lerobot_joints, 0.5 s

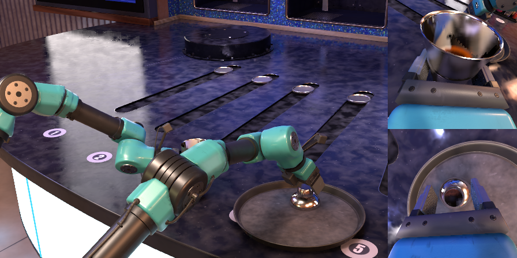R joints -9 57 53 -38 42 31, 919 -210 67, 57 -5 -82, -9 -100 0, 68. L joints -3 38 92 110 34 37, 742 59 100, 72 -67 -18, -67 -74 4, 79. Camera -244 -1050 823, 62 69 -38, 73 -68 -5
{"right_j1.pos": -9.1, "right_j2.pos": 57.4, "right_j3.pos": 53.1, "right_j4.pos": -38.5, "right_j5.pos": 42.0, "right_j6.pos": 30.7, "right_grip.pos": 72, "left_j1.pos": -3.2, "left_j2.pos": 38.5, "left_j3.pos": 92.1, "left_j4.pos": 110.0, "left_j5.pos": 33.9, "left_j6.pos": 37.5, "left_grip.pos": 84}

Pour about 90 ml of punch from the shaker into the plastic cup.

{"right_j1.pos": -9.4, "right_j2.pos": 47.4, "right_j3.pos": 62.6, "right_j4.pos": -38.3, "right_j5.pos": 42.5, "right_j6.pos": 30.5, "right_grip.pos": 72, "left_j1.pos": -0.3, "left_j2.pos": 33.8, "left_j3.pos": 98.0, "left_j4.pos": 105.6, "left_j5.pos": 38.9, "left_j6.pos": 57.3, "left_grip.pos": 69}
